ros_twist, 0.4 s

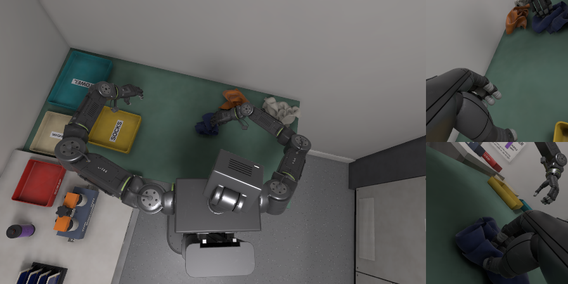R 478 -50 26, -3 33 -94, -10 94 33, 10, tips 13 28 105, 17 51 106, 3 50 106, -11 47 103, -24 44 92. L 553 347 132, 5 -7 -100, -54 84 -9, 45, tips 13 -10 104, 18 -68 105, 3 -68 105, -10 -68 102, -23 -70 92. Base. Camera 6 103 1213, 30 -11 -95, -2 -99 11

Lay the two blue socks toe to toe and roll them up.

right_twist: {linear: {x: 0.003, y: -0.016, z: 0.026}, angular: {x: -0.53, y: -0.07, z: 0.09}}
right_gripper: {position: 0.000}
right_thumb: {thumb_x: 0.000, thumb_y: 0.000, thumb_z: 0.000}
right_index: {index_x: 0.000, index_y: 0.000, index_z: 0.000}
right_middle: {middle_x: 0.000, middle_y: 0.000, middle_z: 0.000}
right_ring: {ring_x: 0.000, ring_y: 0.000, ring_z: 0.000}
right_little: {little_x: 0.000, little_y: 0.000, little_z: 0.000}
left_twist: {linear: {x: 0.000, y: 0.000, z: 0.000}, angular: {x: 0.00, y: 0.00, z: 0.00}}
left_gripper: {position: 0.045}
left_thumb: {thumb_x: 0.000, thumb_y: 0.000, thumb_z: 0.000}
left_index: {index_x: 0.000, index_y: 0.000, index_z: 0.000}
left_middle: {middle_x: 0.000, middle_y: 0.000, middle_z: 0.000}
left_ring: {ring_x: 0.000, ring_y: 0.000, ring_z: 0.000}
left_little: {little_x: 0.000, little_y: 0.000, little_z: 0.000}
cmd_vel: {linear: {x: 0.000, y: 0.000}, angular: {z: 0.000}}
